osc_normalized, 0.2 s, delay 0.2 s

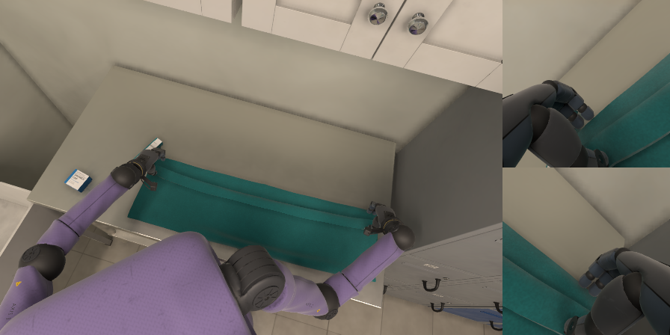R 21 -752 32, 0 0 -100, 72 -69 0, 40, tips 17 12 106, 26 68 106, 7 68 106. L 556 -174 33, 13 -12 -98, -69 70 -18, 41, tips 17 -12 105, 26 -68 107, 7 -68 107. Camera 20 -188 1034, 34 -26 -91, -48 -87 7

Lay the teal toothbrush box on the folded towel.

[0.033, -0.014, 0.081, 0.000, 0.000, 0.000, 0.02, 0.000, 0.000, 0.000, 0.000, 0.000, 0.000, 0.000, 0.000, 0.000, 0.014, -0.016, 0.081, -0.028, -0.038, 0.000, 0.02, 0.000, 0.000, 0.000, 0.000, 0.000, 0.000, 0.000, 0.000, 0.000]
